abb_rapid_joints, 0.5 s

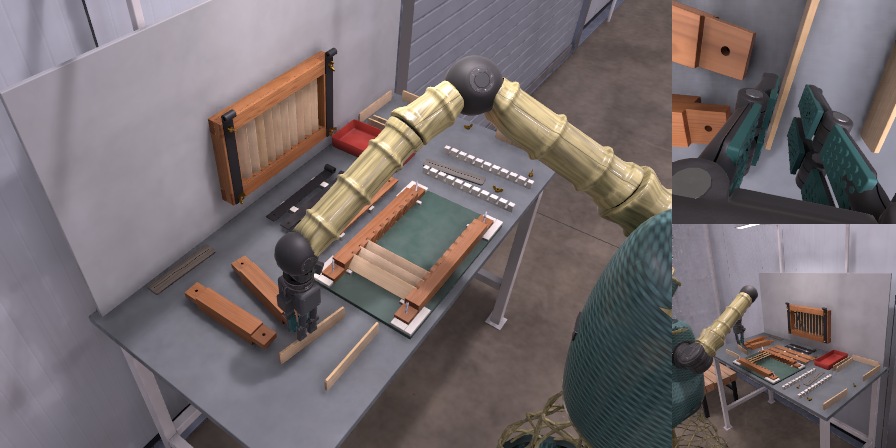R joints 121 0 50 87 -50 -59 -4, 740 173 71, 0 0 -100, -93 38 0, 20. Torso joints 596. Base. Camera 332 848 1127, 31 -65 -69, -90 -43 0
MoveAbsJ [121.0,0.1,50.4,86.7,-50.4,-59.1,-4.0], vmax, fine, tool0;
g_MoveTo 20.0;
Set_torso [595.7];
Set_base [0.0,0.0,0.0];

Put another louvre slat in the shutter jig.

MoveAbsJ [118.8,-0.6,49.1,87.1,-52.5,-56.1,-2.7], vmax, fine, tool0;
Set_torso [594.7];
